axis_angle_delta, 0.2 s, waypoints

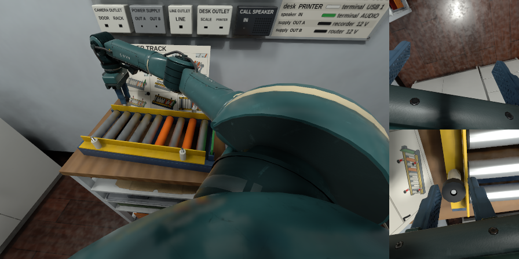R 625 -342 108, 0 0 -100, -54 84 0, 37. L 433 341 257, 0 0 -100, 0 100 0, 110. Base. Head -56 45. Camera 75 -67 455, 40 -58 -71, -83 -56 0

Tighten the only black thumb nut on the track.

right position: 0.1 0.0 0.0; rotation: 0.00 0.00 1.00 17.8
left position: 0.0 0.0 0.0
base: 0.0 0.0 0.0
head: 0.2 0.0
